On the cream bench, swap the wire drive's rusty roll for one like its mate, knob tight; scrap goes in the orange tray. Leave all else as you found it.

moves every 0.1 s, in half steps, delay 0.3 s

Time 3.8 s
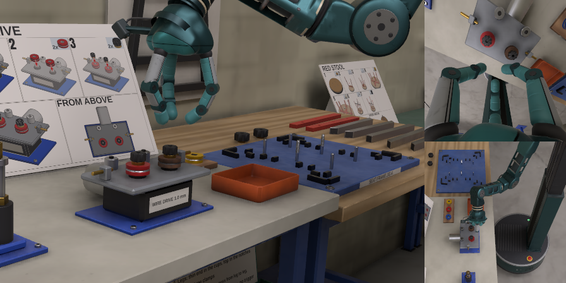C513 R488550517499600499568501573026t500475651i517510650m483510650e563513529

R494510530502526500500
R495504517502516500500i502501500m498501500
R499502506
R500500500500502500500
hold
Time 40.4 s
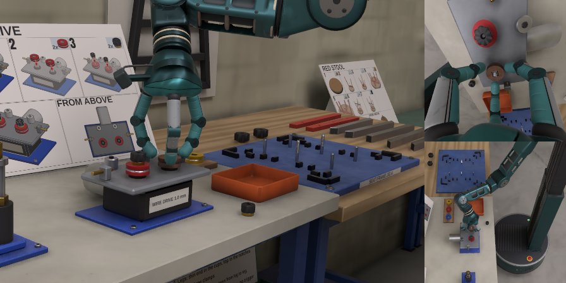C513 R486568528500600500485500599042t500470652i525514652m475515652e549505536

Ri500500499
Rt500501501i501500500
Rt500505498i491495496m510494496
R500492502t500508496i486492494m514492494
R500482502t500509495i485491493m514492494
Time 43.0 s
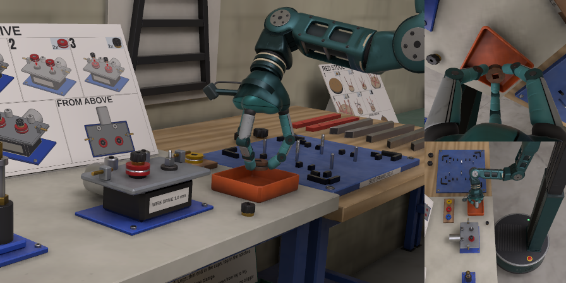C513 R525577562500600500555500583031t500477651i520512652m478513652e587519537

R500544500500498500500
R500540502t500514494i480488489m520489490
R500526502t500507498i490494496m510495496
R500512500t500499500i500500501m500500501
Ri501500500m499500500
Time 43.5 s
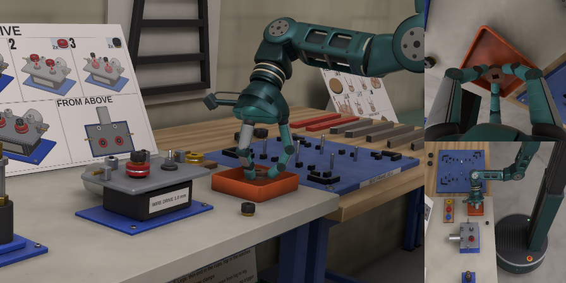C513 R525583562500600500555500584031t500477651i520512652m478513652e587519537

Rt500499500i501501500m499501500
Rt500498499i501501499m499501499
hold
hold
R500488500500502500500
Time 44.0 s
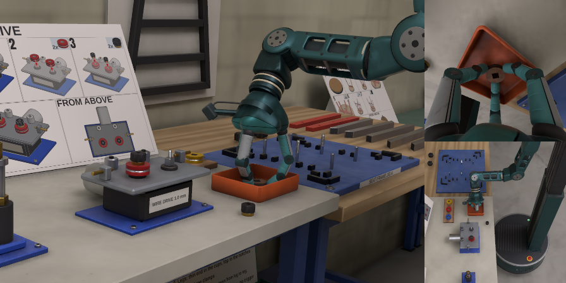C513 R525586562500600500555500584035t500475652i522513653m476514653e586519537

R500470500500504500500
R486456509500514500500t500500501i501501500
R464454524500526500500t500499501i502501500
R442462536500534500500t500498501
R430474545500536500500m499500501
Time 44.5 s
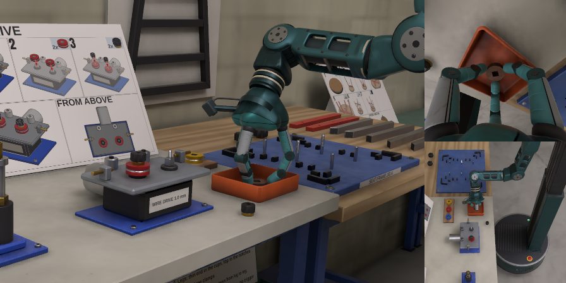C513 R524583562500600500556500583037t500473651i523513652m476514652e587519537

R426486546500536500500
R426492546500536500500i501501500
R428496546500538500500
R428500546502538502500
R430506545502536502500t500499501
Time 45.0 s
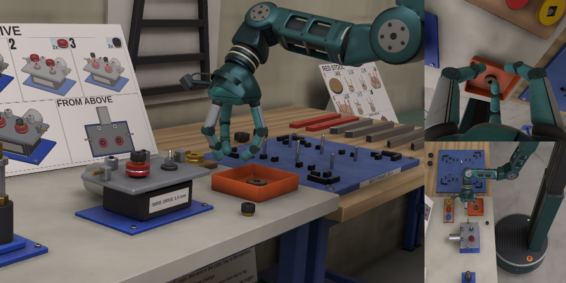C513 R511575571500600500576500565040t500472652i524514652m475514652e577517544

R431512543500536502500
R442516536500530502500
R462520524502522502500
R482516514502514502500
R495508505
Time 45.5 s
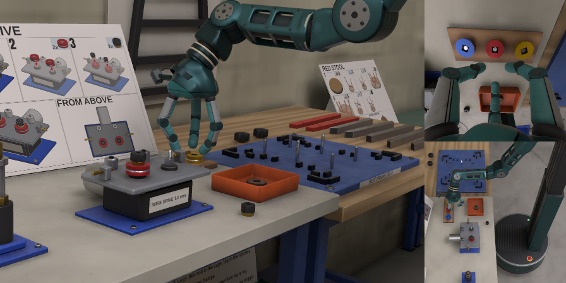C513 R492576583500600499593500536042t500471653i525515652m475515653e563509553

hold
hold
R498514502
R495526505
R495528505
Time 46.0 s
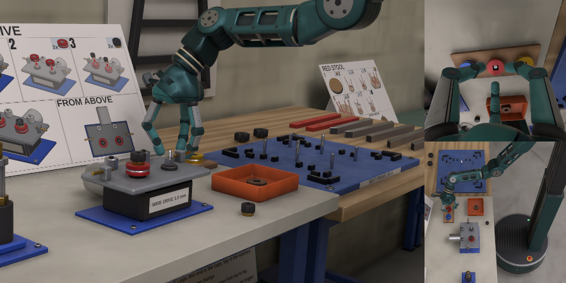C513 R487579587500600500597500525042t500471653i525515652m475515653e558505555

R498520502500498500500t500504500i498499501m503498500
R500512500t500506500i496498501m505497500
R500504502500500500500t500506500i496498500
Rt500506500i495497500m505497500
Rt500501499i497498499m500500499
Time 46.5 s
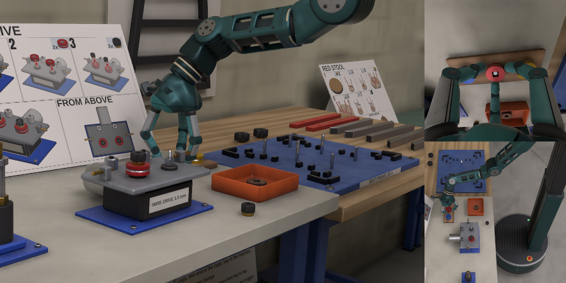C513 R486584587500600500597500526041t500471653i525515652m475514653e555503557

Rt500508497i491495496m509495496
R500502500t500514493i483490491m518490491
R500498500t500514494i484491492
R502484500
R500468500500498500500m516491492
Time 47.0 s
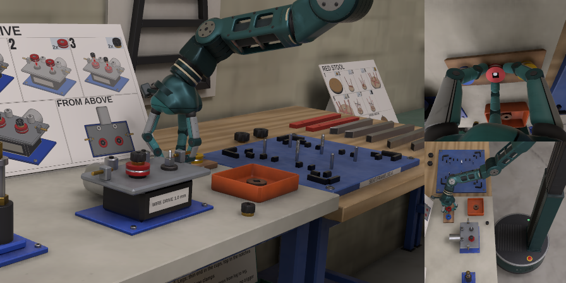C513 R486584587500600500597500526033t500476653i522513653m478513653e555503558

R500456498500488502500
R499452496500476500500i484491492m517490491
R502446491500466500500t500515493i482490491m519489490
R501440485500462500500t500517492i480488489m521488488
R503442473500462500500t500518492i479488489m522487488
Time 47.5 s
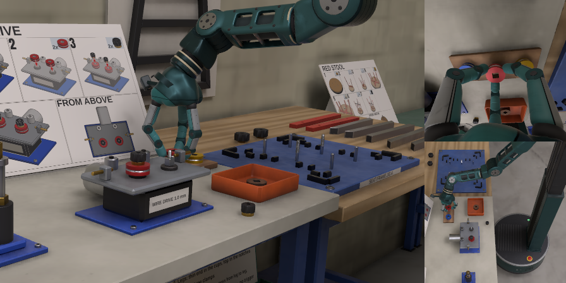C513 R486579587500600500596500529031t500477652i521512652m479512652e556504557

R500446461500462498500
R500456451500460498500
R499464447500460498500
R500472441498460498500
R500480439498462500500
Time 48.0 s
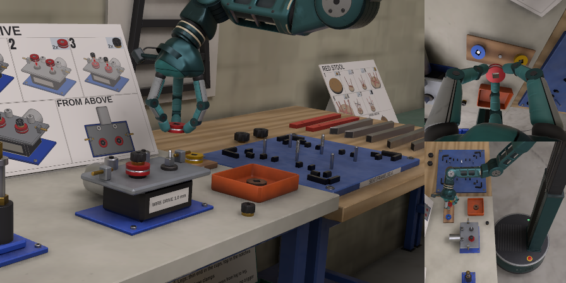C513 R487565582499600501582500558031t500477652i521512652m479512652e557505556

R499486437498460500500
R500490439500460500500
R499494437500460498500
R501498434500462498500
R501498434500462500500
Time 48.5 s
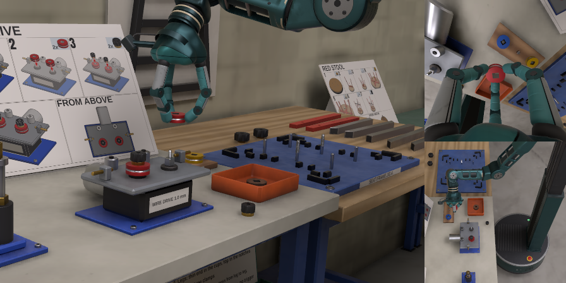C513 R487559567499600500557500583031t500477652i521512652m479512652e555506551

R501500434500462500500
R501500434498460500500
R501500434498460498500
R499502437500460500500
R499504437500462500500
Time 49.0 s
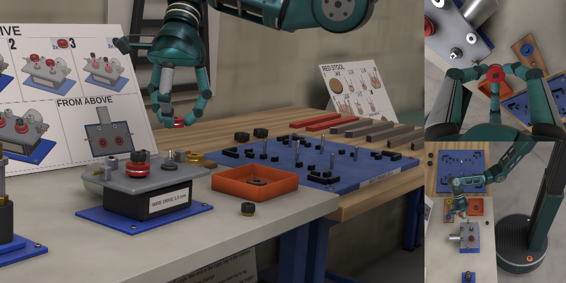C513 R487558550500600501525500597031t500477652i521512652m479512652e553506545

R502510438500462500500
R504512442498464498500
R503514456498470498500
R500512471500480500500
R501508487500490500500
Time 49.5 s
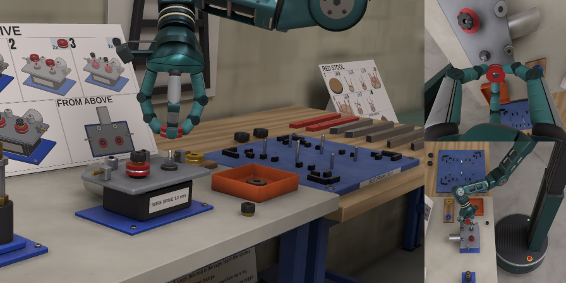C513 R486559534500600500490500599031t500477652i521512652m479512652e550505538

R501504496
hold
hold
hold
R498502502
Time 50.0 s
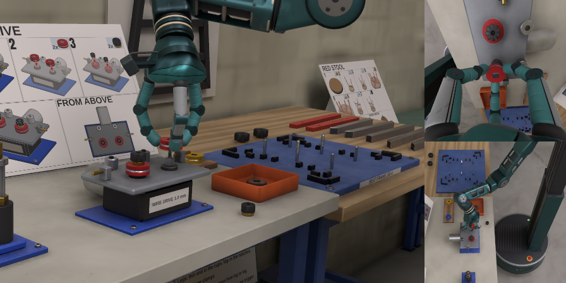C513 R487562527500600500474500597031t500477652i521512652m479512652e548504535

R498506502
R498510502
R500510500
R500510500
R500508500
R500510500
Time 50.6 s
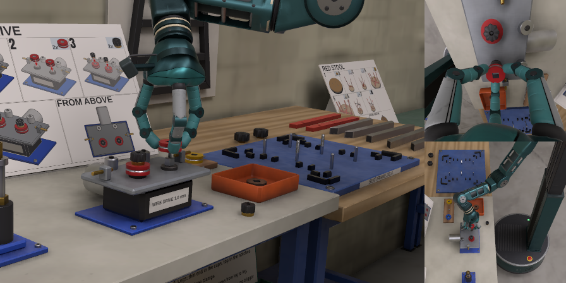C513 R487563527500600500474501597031t500477652i521512652m479512652e547504536

R500510500
R500510500
R502508500
R502510500
R502514500
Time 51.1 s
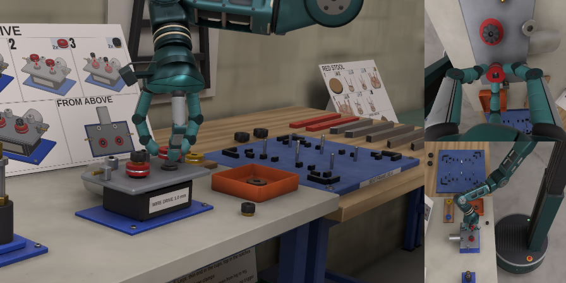C513 R487566527500600500474500597031t500477652i521512652m479512652e547503536

R500516498500500500500
R500512498
hold
hold
R500502500t500513494i483491492m517490492
